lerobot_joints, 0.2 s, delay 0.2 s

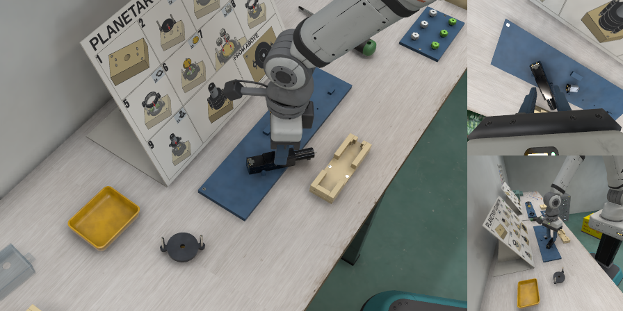R joints 16 33 114 -2 34 -23, 521 -137 55, -1 -2 -100, 14 -99 2, 34. Torso joints 480. Base. Camera 529 542 955, 6 -58 -81, -99 -15 3
{"j1.pos": 16.1, "j2.pos": 32.7, "j3.pos": 114.1, "j4.pos": -2.0, "j5.pos": 33.5, "j6.pos": -22.5, "grip.pos": 31, "t1.pos": 480.3, "forward.pos": 0.0, "left.pos": 0.0, "turn_left.pos": 0.0}

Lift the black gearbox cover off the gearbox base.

{"j1.pos": 16.8, "j2.pos": 32.4, "j3.pos": 114.9, "j4.pos": 0.1, "j5.pos": 32.6, "j6.pos": -40.9, "grip.pos": 31, "t1.pos": 480.3, "forward.pos": 0.0, "left.pos": 0.0, "turn_left.pos": 0.0}
